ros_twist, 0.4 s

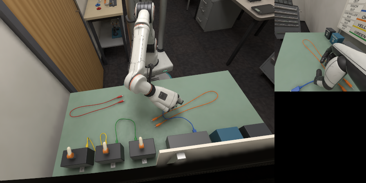R 577 -48 61, -27 30 -91, 73 68 1, 15, tips 24 41 154, 24 92 157, 9 62 106, -14 57 94, -30 55 85. Base. Camera 927 -283 748, -56 8 -82, 27 96 -9

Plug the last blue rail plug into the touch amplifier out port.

twist: {linear: {x: -0.098, y: -0.033, z: -0.016}, angular: {x: 0.09, y: 0.14, z: 1.12}}
gripper: {position: 0.015}
thumb: {thumb_x: 0.000, thumb_y: 0.000, thumb_z: 0.000}
index: {index_x: 0.000, index_y: 0.000, index_z: 0.000}
middle: {middle_x: 0.000, middle_y: 0.000, middle_z: 0.000}
ring: {ring_x: 0.000, ring_y: 0.000, ring_z: 0.000}
little: {little_x: 0.000, little_y: 0.000, little_z: 0.000}
cmd_vel: {linear: {x: 0.000, y: 0.000}, angular: {z: 0.000}}
